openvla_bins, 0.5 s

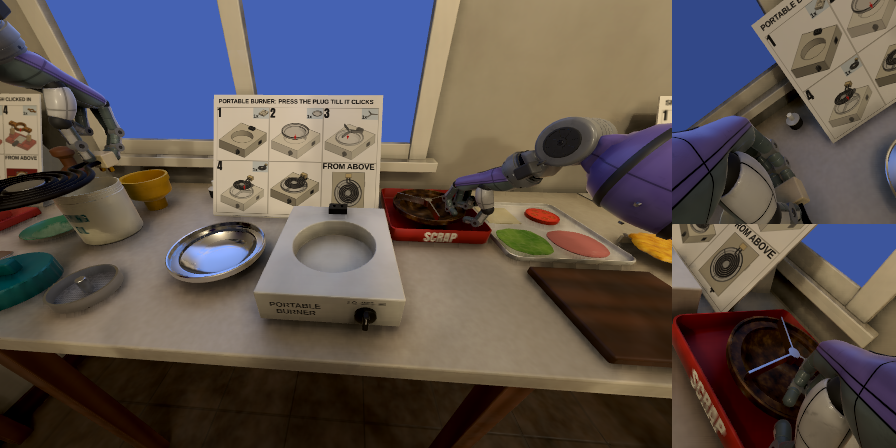R 277 -9 506, -7 83 55, -42 -52 74, 8, tips 17 30 107, 18 61 108, 7 45 65, -10 42 60. L -402 -120 380, -1 91 42, -6 42 -91, 19, tips 14 -30 124, 23 -64 125, 7 -64 124, -10 -43 56. Base. Head 3 33. Camera 297, 0 -84 -54

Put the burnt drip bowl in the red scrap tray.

128 128 128 128 128 128 16 128 130 128 128 128 128 128 128 131 128 128 130 128 128 128 128 128 128 11 128 128 128 128 128 128 128 128 128 128 128 128 128 128 128 128 128
